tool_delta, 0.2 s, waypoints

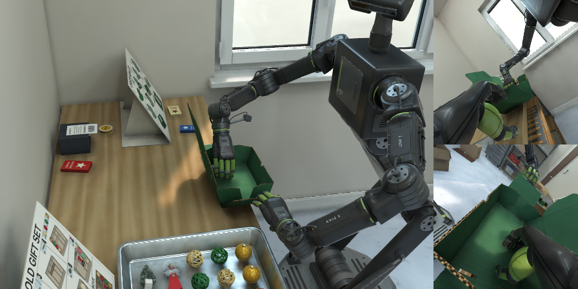R 60 974 1466, -1 100 0, 18 0 -98, 43, tips 15 17 124, 21 75 125, 4 75 125, -13 76 122, -28 78 110. L 180 916 1153, -22 73 65, 23 68 -70, 63, tips 15 -7 125, 21 -85 126, 4 -86 124, -13 -86 122, -27 -88 109. Base. Camera 1791, 1 51 86, 100 -2 0

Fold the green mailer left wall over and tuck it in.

R503498513499501500498t500502500i501502501m500500500r500500499l500499500 L499468515498501500498t500500500i500500500m500502502l500500500 B500500500
